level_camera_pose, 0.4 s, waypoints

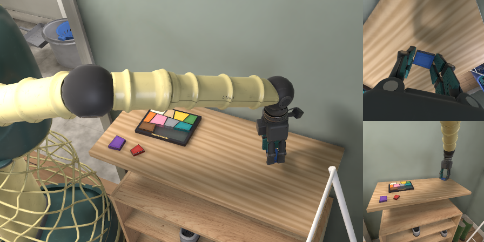R 172 997 844, 1 100 0, 10 0 -100, 46. Base. Camera 1076, -7 71 70, 100 10 0
R543749461501600500510500400046 B500500500

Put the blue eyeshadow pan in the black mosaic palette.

R531747467500600500552501415043
